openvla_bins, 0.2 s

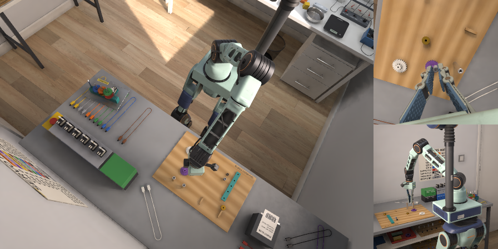R 20 223 1073, -11 40 91, 2 92 -40, 13. Base. Camera 1173, 11 -40 -91

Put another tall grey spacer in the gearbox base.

100 99 127 129 128 127 15 128 128 128
